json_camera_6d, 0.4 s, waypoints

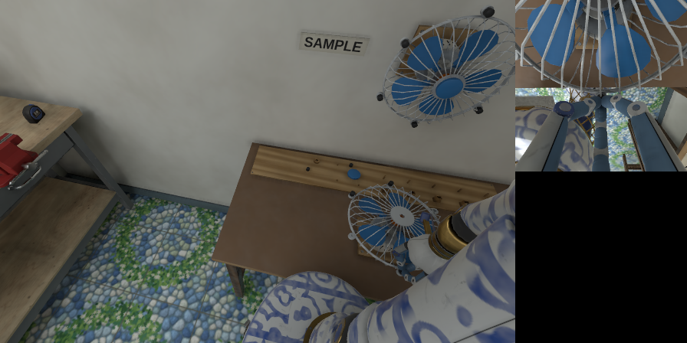R 381 250 607, -2 63 78, 72 55 -43, 1, tips 0 -8 146, 8 4 146, -8 4 146. Base. Camera 1548, 0 -63 -78
{"arm": {"position": [0.381, 0.250, 0.607], "rotation": [0.696, -0.547, 0.465, 0.718, 0.550, -0.427], "gripper": 0.001, "thumb": [0.000, -0.008, 0.146], "index": [0.008, 0.004, 0.146], "middle": [-0.008, 0.004, 0.146]}, "base": [0.000, 0.000, 0.000]}

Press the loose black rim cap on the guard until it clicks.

{"arm": {"position": [0.364, 0.211, 0.592], "rotation": [0.695, -0.544, 0.470, 0.719, 0.550, -0.426], "gripper": 0.031, "thumb": [0.000, -0.024, 0.147], "index": [0.020, 0.012, 0.147], "middle": [-0.020, 0.012, 0.147]}, "base": [0.000, 0.000, 0.000]}
